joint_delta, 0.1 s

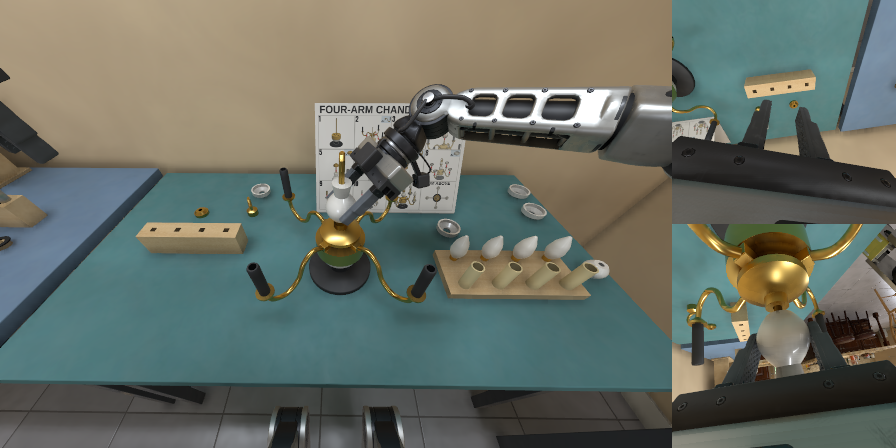R joints 98 34 -103 90 -39 60 -71, 433 -9 199, -26 68 -69, -94 -35 1, 55. L joints 141 73 -106 113 -75 109 20, 363 352 354, 20 9 -98, 32 94 15, 30. Torso joints 360. Base. Head 0 46. Camera 121 0 474, 70 0 -72, 0 -100 0

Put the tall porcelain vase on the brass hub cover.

R490503497504493489498521 B500500500 E501499
